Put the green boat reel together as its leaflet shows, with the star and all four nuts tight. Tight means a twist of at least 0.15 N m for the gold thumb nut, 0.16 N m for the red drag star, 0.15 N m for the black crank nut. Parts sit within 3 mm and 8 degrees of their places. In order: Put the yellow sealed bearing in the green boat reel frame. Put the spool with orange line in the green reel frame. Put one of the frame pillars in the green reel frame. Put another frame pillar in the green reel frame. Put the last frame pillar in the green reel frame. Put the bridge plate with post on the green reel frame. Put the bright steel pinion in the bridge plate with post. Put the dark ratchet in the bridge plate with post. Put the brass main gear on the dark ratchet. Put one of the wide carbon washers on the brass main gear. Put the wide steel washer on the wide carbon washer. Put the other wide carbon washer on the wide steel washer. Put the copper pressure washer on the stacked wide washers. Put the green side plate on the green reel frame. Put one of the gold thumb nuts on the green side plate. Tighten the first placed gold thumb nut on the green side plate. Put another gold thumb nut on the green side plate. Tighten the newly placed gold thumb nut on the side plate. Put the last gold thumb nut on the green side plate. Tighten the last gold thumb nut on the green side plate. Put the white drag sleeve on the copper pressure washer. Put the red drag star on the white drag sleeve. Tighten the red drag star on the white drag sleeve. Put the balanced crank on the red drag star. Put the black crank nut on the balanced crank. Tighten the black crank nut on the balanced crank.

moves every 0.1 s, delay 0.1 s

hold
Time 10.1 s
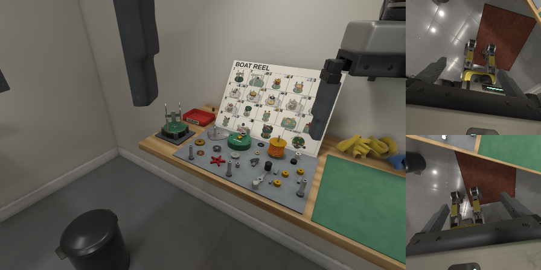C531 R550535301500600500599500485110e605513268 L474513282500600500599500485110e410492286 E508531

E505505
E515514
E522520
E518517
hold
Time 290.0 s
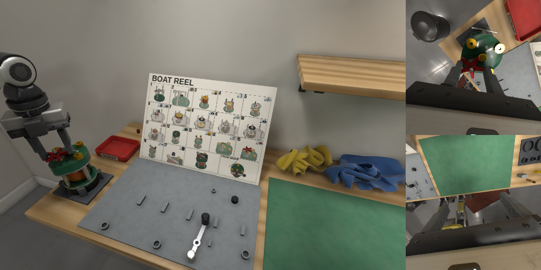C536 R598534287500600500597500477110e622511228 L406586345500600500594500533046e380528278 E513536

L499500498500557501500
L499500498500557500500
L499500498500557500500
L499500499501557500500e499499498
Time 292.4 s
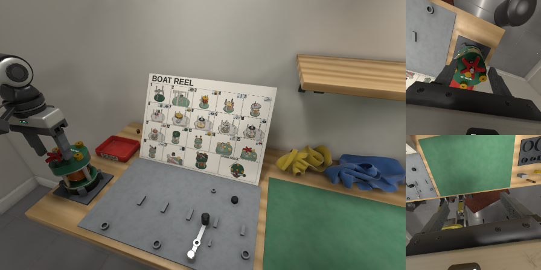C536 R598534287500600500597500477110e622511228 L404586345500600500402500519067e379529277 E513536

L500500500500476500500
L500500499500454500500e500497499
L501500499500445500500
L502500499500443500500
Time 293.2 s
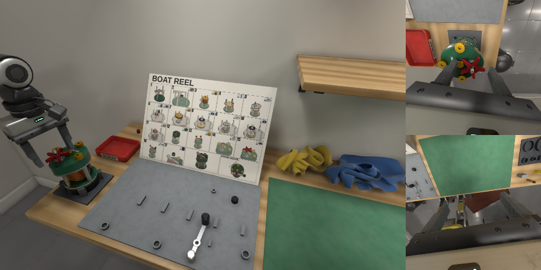C536 R598534287500600500597500477110e623511228 L405586344500600500449500414067e379529277 E513536

L501500501500443500500
L500500501500443500500
L500500500500443500500
L500500500500443500500
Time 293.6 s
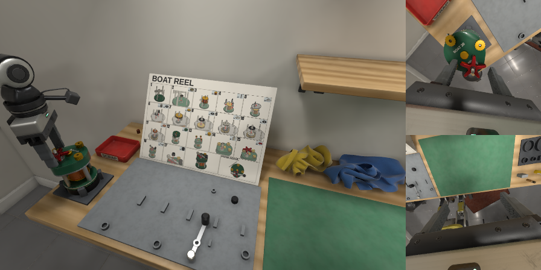C536 R598534287500600500597500477110e622511228 L405587345500600500543500410067e379529277 E513536

L500500501500443500500e501498501
L499500501500443500500
L499500500500443500500
L499500499500443499500e500497499
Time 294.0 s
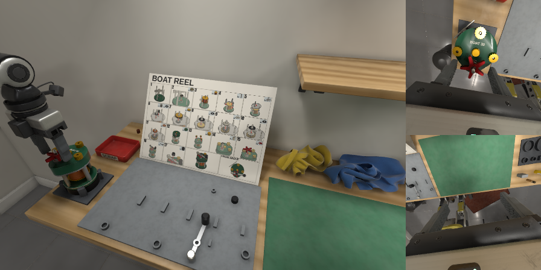C536 R598534287500600500597500477110e622511228 L405586345499600500597501475067e380529277 E513536

L499500499500443499500
L500499500500443500500
L500500499500443500500
L500500499500443500500
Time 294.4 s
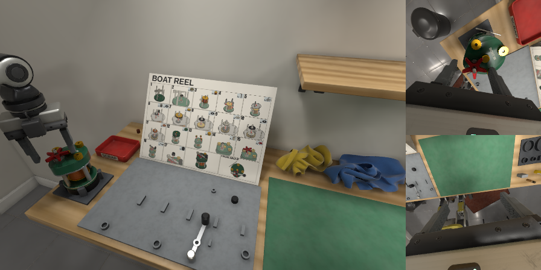C536 R598534287500600500597500477110e622511228 L404586345500600500582500558067e379528277 E513536

L500500499500443500500
L501500499500443500500e500497499
L501500499500443500500
L502500500500443500500
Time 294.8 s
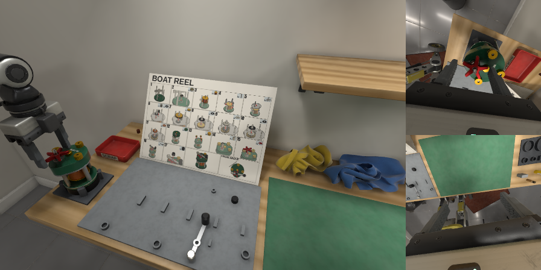C536 R598534287500600500597500477110e622511228 L404586344500600500508500600067e379528277 E513536

L502501500500443500500
L502500500500447500460
L501500500500467500460
L501500499500489500460
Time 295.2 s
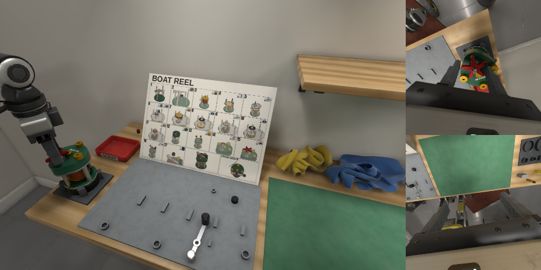C536 R598534287500600500597500477110e622511228 L405586344500600499434500575046e380528277 E513536

L501500501501498500490
L500500501501504500490
L500500500501525500490
L499500500501546500500e500497499
